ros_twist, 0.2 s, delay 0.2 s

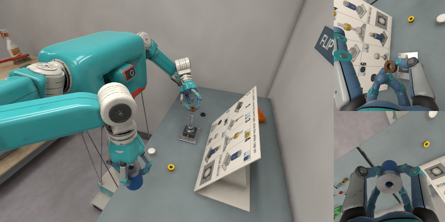R 399 -345 1080, 1 0 -100, 93 37 1, 44, tips 0 -28 123, 28 0 123, 0 29 122, -29 0 123. L 424 91 1022, 49 -54 -68, -73 -69 2, 23, tips 0 20 123, 98 0 106, 0 -17 124, 17 0 79. Base. Camera 611 -556 1481, -36 73 -58, 90 44 0

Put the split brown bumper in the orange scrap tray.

right_twist: {linear: {x: 0.000, y: 0.000, z: 0.000}, angular: {x: 0.00, y: 0.00, z: 0.00}}
right_gripper: {position: 0.029}
right_thumb: {thumb_x: 0.000, thumb_y: 0.000, thumb_z: 0.000}
right_index: {index_x: 0.000, index_y: 0.000, index_z: 0.000}
right_middle: {middle_x: 0.000, middle_y: 0.000, middle_z: 0.000}
right_ring: {ring_x: 0.000, ring_y: 0.000, ring_z: -0.005}
left_twist: {linear: {x: 0.048, y: 0.229, z: -0.049}, angular: {x: 0.02, y: 0.09, z: 0.46}}
left_gripper: {position: 0.009}
left_thumb: {thumb_x: 0.000, thumb_y: 0.000, thumb_z: 0.000}
left_index: {index_x: 0.000, index_y: 0.000, index_z: 0.000}
left_middle: {middle_x: 0.000, middle_y: 0.000, middle_z: 0.000}
left_ring: {ring_x: 0.000, ring_y: 0.000, ring_z: 0.000}
cmd_vel: {linear: {x: 0.000, y: 0.000}, angular: {z: 0.00}}
